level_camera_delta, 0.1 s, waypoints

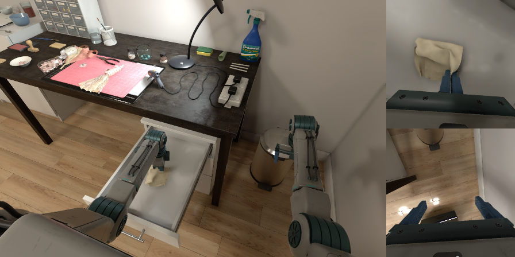R 394 702 473, 14 99 -7, 86 -16 -48, 110. L -150 851 555, 0 100 -1, 1 1 100, 2. Head 21 46. Camera 1371, 0 72 69, 100 0 0

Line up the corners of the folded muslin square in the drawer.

R500500500 L510501498500500500503 E502501
